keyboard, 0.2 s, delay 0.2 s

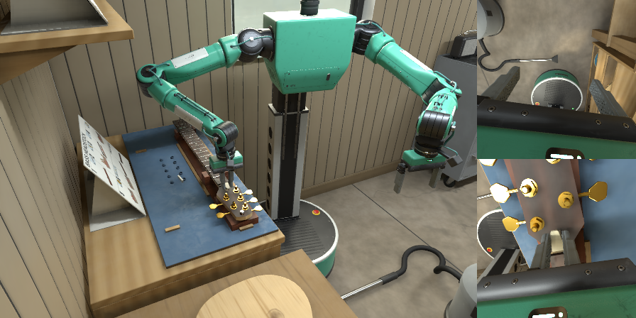R -56 744 1033, 0 100 0, -93 0 -37, 18. L 529 636 860, 0 100 0, -98 0 -20, 110. Base. Camera 833, -1 52 85, 100 2 0

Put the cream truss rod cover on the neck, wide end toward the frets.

R> f5 x18
